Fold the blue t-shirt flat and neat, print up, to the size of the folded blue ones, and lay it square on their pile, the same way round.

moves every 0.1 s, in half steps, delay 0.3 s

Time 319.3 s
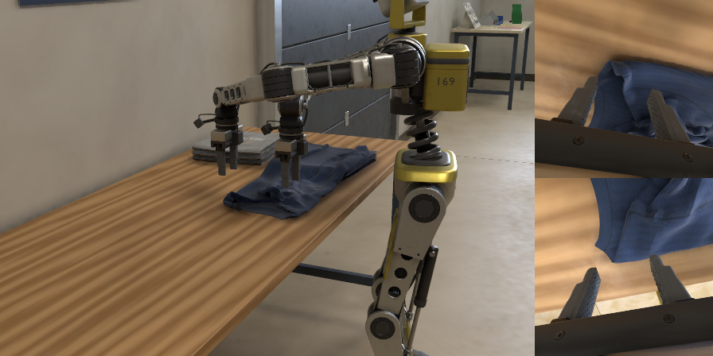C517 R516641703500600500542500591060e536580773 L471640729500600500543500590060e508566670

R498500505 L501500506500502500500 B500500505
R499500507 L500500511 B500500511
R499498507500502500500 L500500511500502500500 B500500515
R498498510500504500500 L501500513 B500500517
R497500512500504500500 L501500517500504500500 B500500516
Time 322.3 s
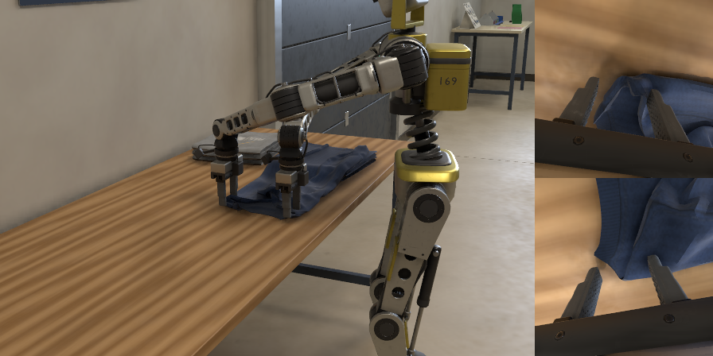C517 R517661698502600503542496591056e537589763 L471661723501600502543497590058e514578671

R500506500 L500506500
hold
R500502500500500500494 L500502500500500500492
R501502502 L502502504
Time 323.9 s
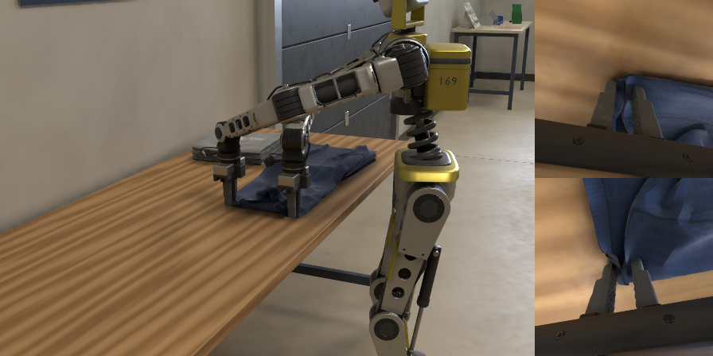C517 R518664701501600503542496591020e537590766 L473663727501600503543497590020e515580675

R500502500500500500505 L500502500500500500505
hold
R501502502500500500496
L500502500500500500496
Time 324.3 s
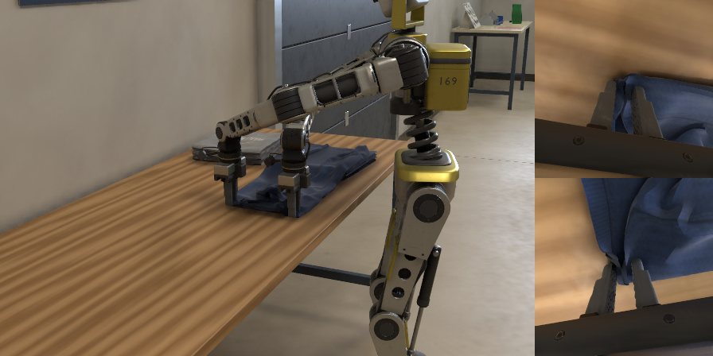C517 R518664701501600503542496591020e537590767 L473663727501600503543497590020e515580675

hold
hold
hold
hold
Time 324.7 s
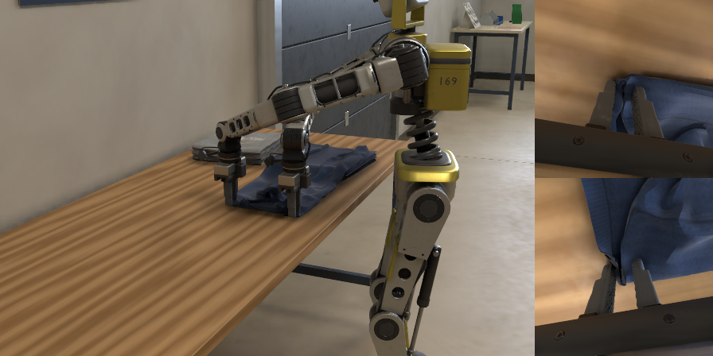C517 R519664702501600503542497591021e537590767 L473663727501600503543497590021e515580675

hold
R500502500500500500504 L500502500500500500504
hold
R500502500500500500495 L500502500500500500496
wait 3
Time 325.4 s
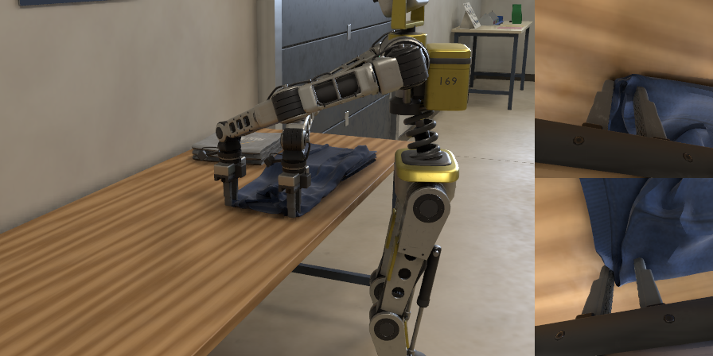C517 R519664702501600503542497591025e537590767 L473663727501600503543497590025e515580675

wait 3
R499502498500500500504 L499502498499500498504
R500502500500500500491 L500504500497500499490
R502502505499502498490 L502506504498500501490
R503502507499502498490 L503504507500500500494
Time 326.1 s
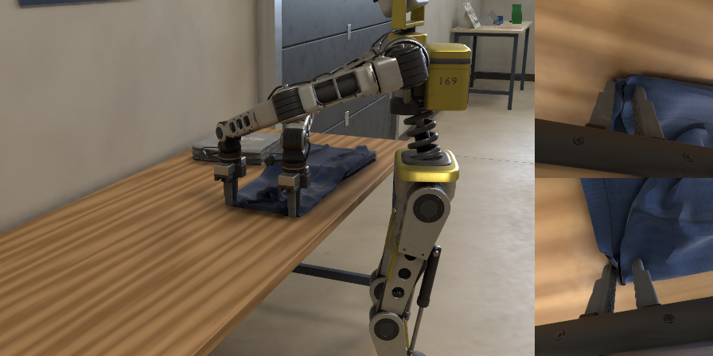C517 R519664702501600503542496591022e537590767 L473663727501600503543497590021e515580675

R503502507500500500490 L506504508
R503502507500500500492 L506504508500500500497
R501502508 L505504506
R501504506500500500497 L502504505
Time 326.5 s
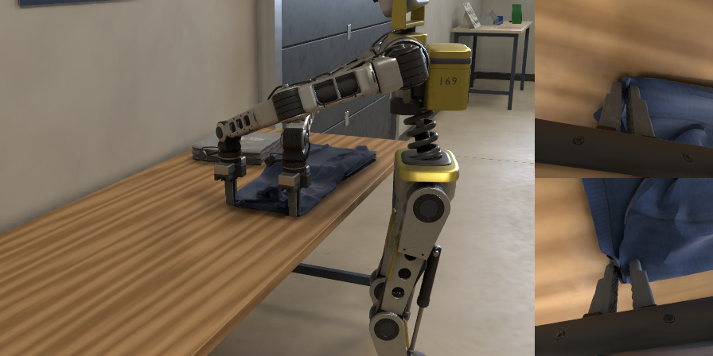C517 R519664702502600503543496590015e537590768 L473663728501600502543498590008e515580676

R502504504 L502504504
hold
L503504503499500498508
L502504504499500498490
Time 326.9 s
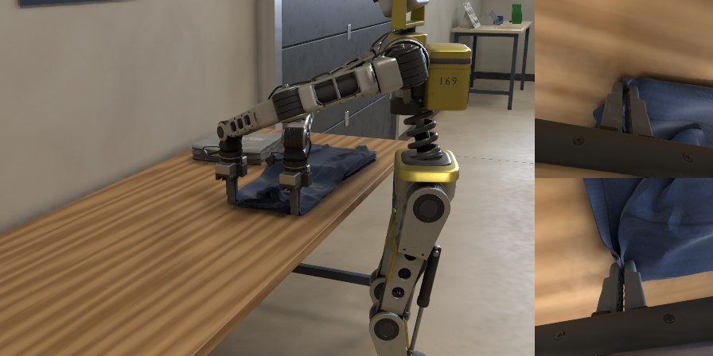C517 R520664703501600503543497590004e536590769 L474664729501600502543498590006e515580676

L501504502500500500500
hold
hold
hold
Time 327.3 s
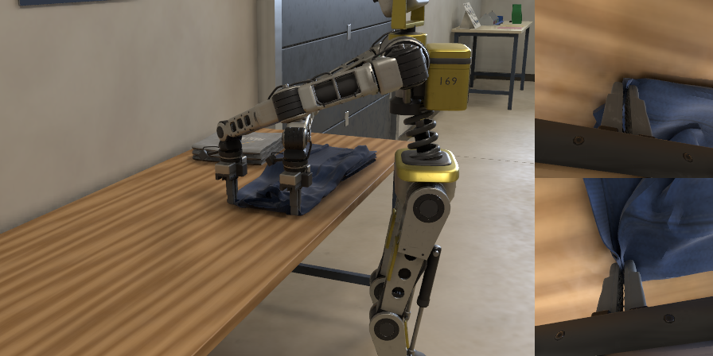C517 R520664703501600503543497590004e536590769 L474664729501600502542498590005e515580677

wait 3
R502492504502500499500 L503494503502500499500
R503482507504500498500 L505484506504500498500
R504472509505500496500 L504476509505500498500
R505468511505502496490 L503470512505500498500
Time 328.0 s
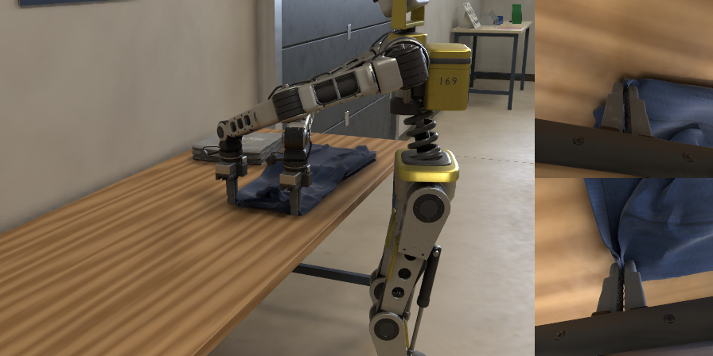C517 R520664703501600503543497590004e536590769 L474664729501600502542498591005e515580677

R506462513505500498500 L503466512505500498500
R507460515507500497500 L507462515507500497500
R507456516507500497500 L507460516507500497500
R510454517507500497500 L506458517507500497500
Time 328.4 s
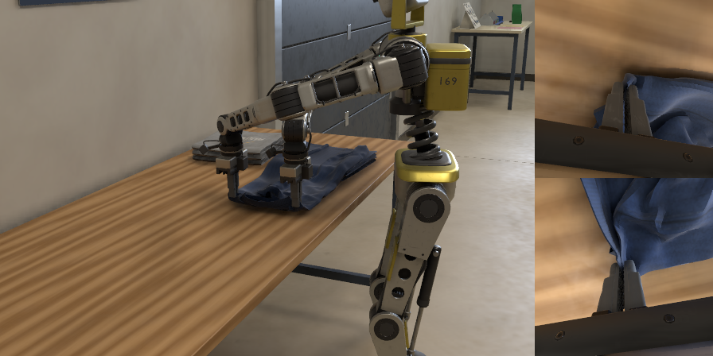C517 R521657706504600506543493590003e535588771 L475658731503600506543493590005e514578674

R509450520507500497500 L507454521506500495500
R511450524505500496500 L511452524505500496500
R513448525503500497500 L511450526
R515446528 L512450527502500499500
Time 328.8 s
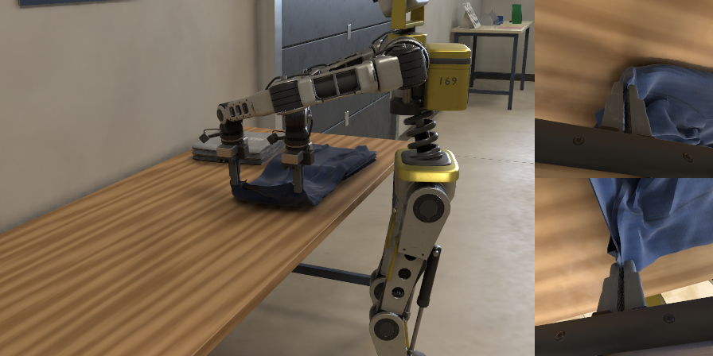C517 R522647709505599511543488590003e533583773 L476649735505599512542487590005e513575672

R516444530504500498500 L513448529
R517444532 L512446532502500499500
R517444534e491456533 L513446534
R518444536503500497500e491448533 L516446535502500499500
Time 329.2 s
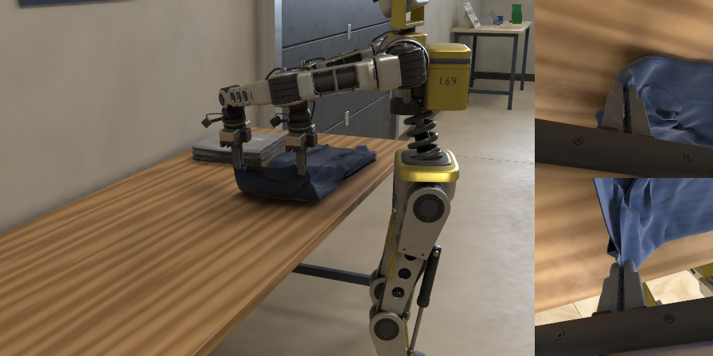C517 R525636715506599513542485589003e531578779 L479638740507599513542485589005e512570672

R519446537e494454531 L516448536502500499500
R519446537e497448532 L516448536
R519448537500500500500e500450539 L516450536
R520450539498500501500 L516452536498500501500
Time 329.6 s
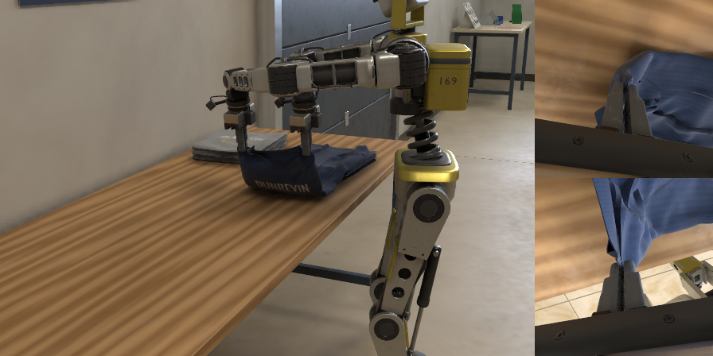C517 R529623723507599515542483589003e529570786 L482626748507599515542484589005e512564676

R520452539496500502500e507466545 L516454536495500502500
R517454538496500502500e511452548 L517454538495500502500e504486524
R517456538496500502500e514456546 L519456537495500502500e509470540
R518460536496500500500e515470544 L516462535495498502500
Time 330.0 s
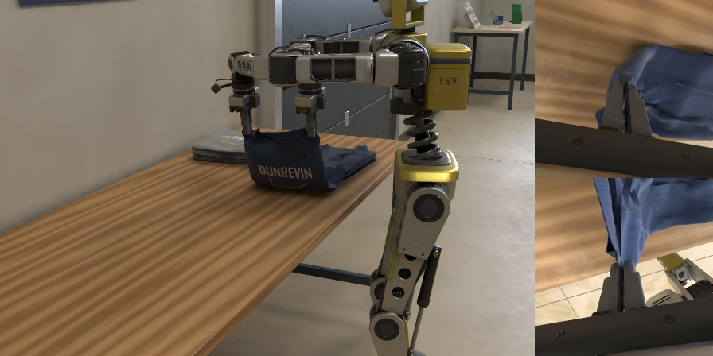C517 R533612731507599514542485589003e529560794 L486616756507599514542485589005e512559682

R518462536496500500500 L516464535495500502500
R516464535496500502500 L515466533496500502500
R515468533496500502500 L514468531496500502500
R516472530496500502500 L513470529496500502500
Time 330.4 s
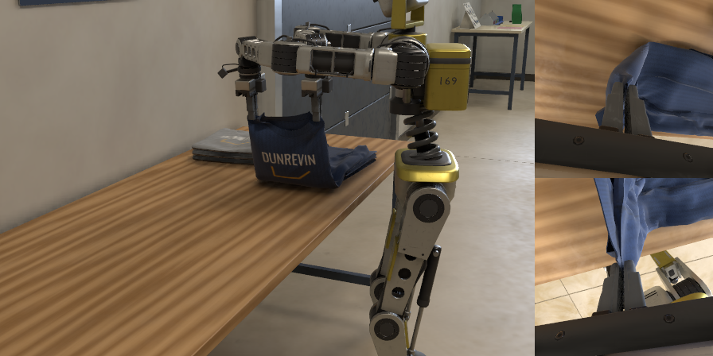C517 R537603739505599510543489590003e532552805 L489606763505599510542489590005e514553690

R514474527496500502500 L512476527496500502500
R511478524 L511478524497500503500
R509480520498500501500 L509480520497500503500
R508484518 L509484516
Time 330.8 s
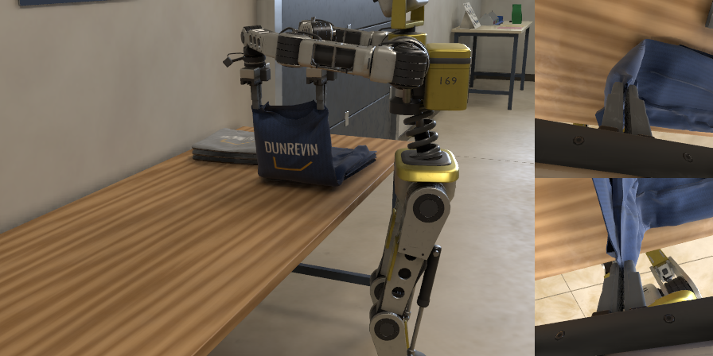C517 R540596746503600507543493590003e536548813 L493600770504600507543492590005e517549699

R505492511 L505490511
R502498504
L499500498
hold
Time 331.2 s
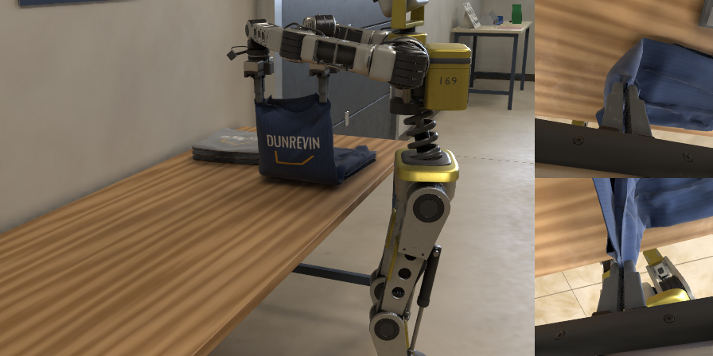C517 R542592750502600505543494590003e539546819 L494596774502600505543494590005e520546704

hold
hold
hold
hold
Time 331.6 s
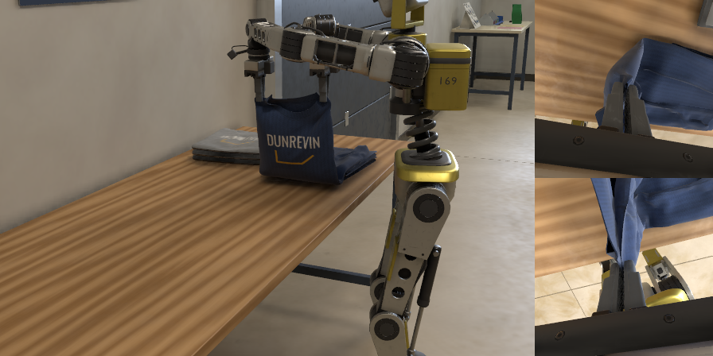C517 R542592751502600505543494590003e539546819 L495596774502600505543494590005e520546705

hold
hold
hold
hold
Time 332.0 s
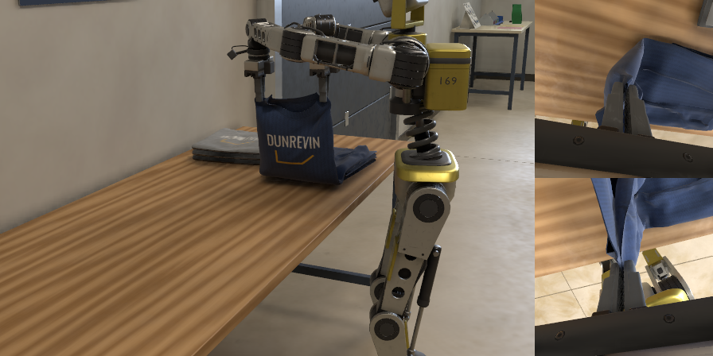C517 R542592751502600505543494590003e539546819 L495596774502600505543494590005e520546705

hold
hold
hold
hold
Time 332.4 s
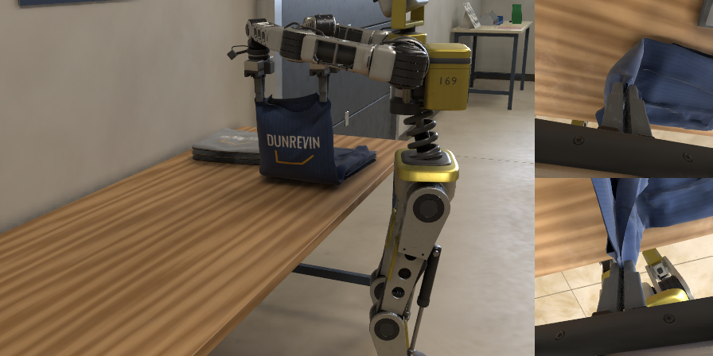C517 R542592751502600505543494590003e539546819 L495596774502600505543494590005e520546705

hold
hold
hold
hold
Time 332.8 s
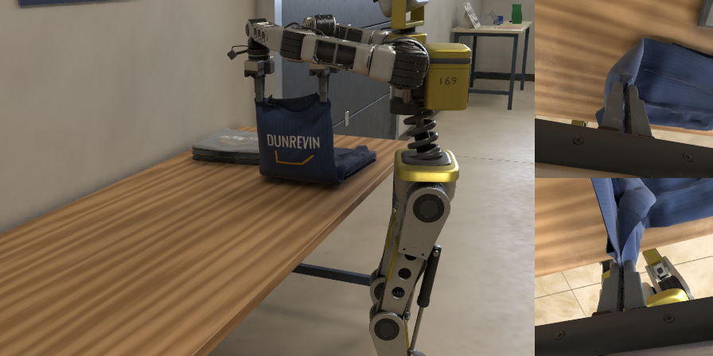C517 R542592751502600505543494590003e539546819 L495596774502600505543494590005e520546705

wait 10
L497500499 B500500499
R499500498 L497500499498498501500 B500500498
L497500497 B499500496
R497500497 L497500497 B499500495
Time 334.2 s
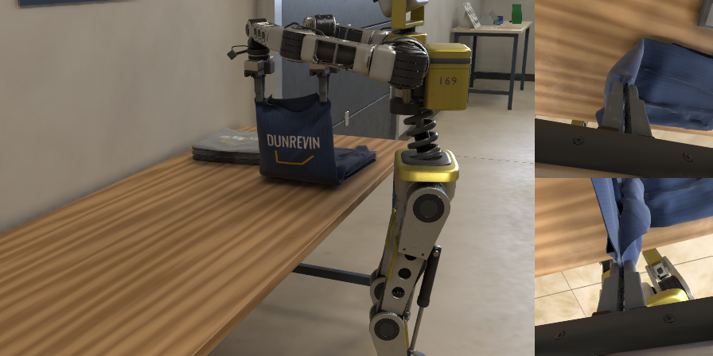C517 R542592751502600505543494590003e539546819 L495596774502600505543494590005e520546705

R497498497499498498500 L496500495500498500500 B499500494
R496500495 L494500492 B499500492
R496500495500498500500 L493500490500498500500 B499500491
R495500494 L493500490500498500500 B498500489
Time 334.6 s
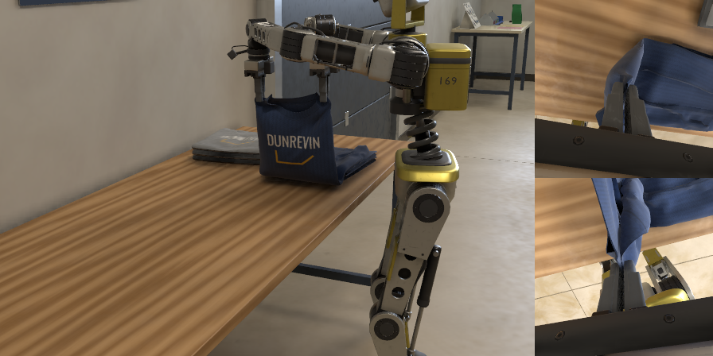C517 R542592751503600505543494590003e540546819 L495596775502600505543495590005e521546706

R494500492500496500500 L490500487500496500500 B498500488
R494500492500494500500 L489500485500496500500 B498500487
R491500491500494500500 L487500482500496500500 B498500486
R489500490500496500500 L485500481500494500500 B498500485
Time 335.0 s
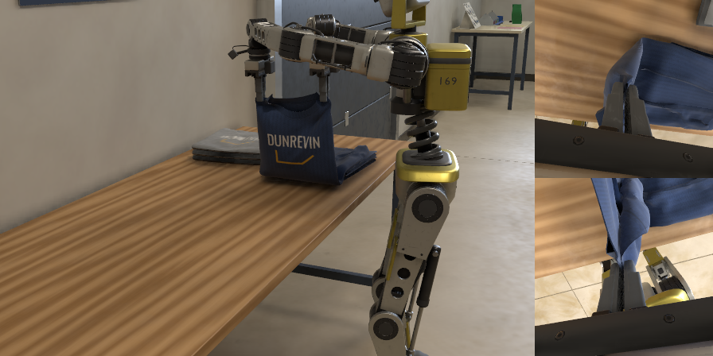C517 R543592751503600505544494590003e543547820 L495596776502600505544495590005e520546706

R491500489500496500500 L484498479500494500500 B498500483
R490500487498494501500 L484500479500494500500 B497500482
R489498485498494501500 L483500477500494500500 B497500481
R489498485500494500500 L484500474500492500500 B497500481
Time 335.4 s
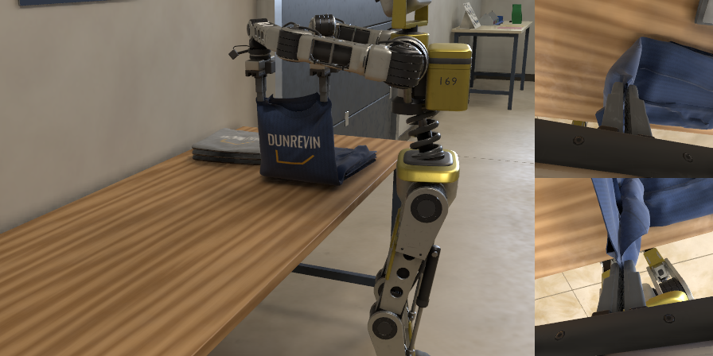C517 R543592752503600505545494589003e546547820 L496596777502600505545495589005e518546706

R486500484500492500500 L481498471500492500500 B497500480
R486500484500492500500 L478500470498492501500 B497500479
R486500484500492500500 L478500470498492501500 B497500478
R486500482500492500500 L478500470500492500500 B496500477
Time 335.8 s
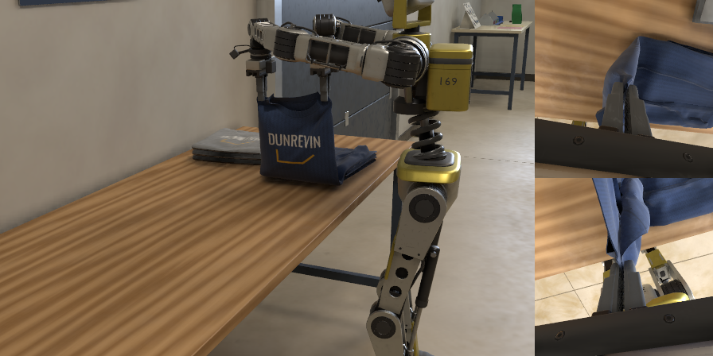C517 R543592752503600505546495589003e551547821 L496596778503600505545494589005e516546706

R485500481500492500500 L477500469500492500500 B496500477
R485500481500490500500 L478500466500490500500 B496500477
R486500482500490500500 L475500465500490500500 B497500476
R485500481500492500500 L475500465500492500500 B497500475
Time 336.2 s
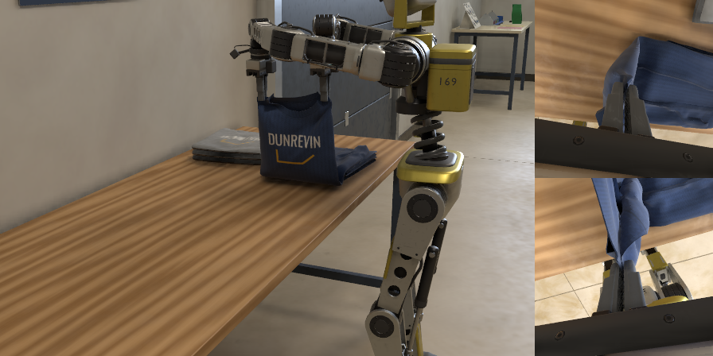C517 R543592753503600505546494589003e557547820 L496596779503600505546495589005e513546706

R485500481500492500500 L475500465500492500500 B496500475
R482498480500490500500 L475498463498490501500 B496500476
R484498479500490500500 L474498461498490501500 B496501476
R484500479500490500500 L475500463500490500500 B496501475
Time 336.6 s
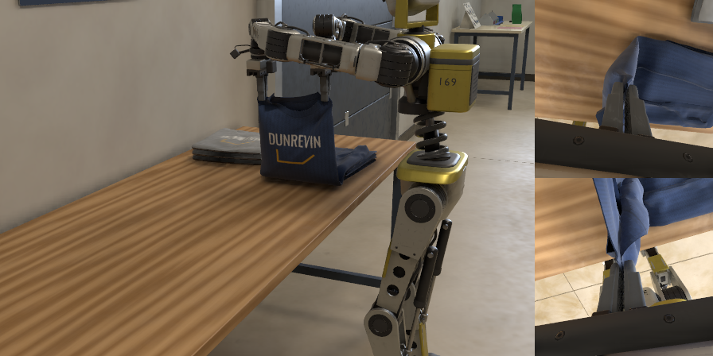C517 R544592753503600505546494589003e562547819 L497596779503600505546494589005e510546706

R482500480500490500500 L475502463500490500500 B496500475
R485500481500490500500 L475500465500490500500 B496500475
R486500482500492500500 L475500465500490500500 B497500476
R485500481500492500500 L475498463500490500500 B497500476
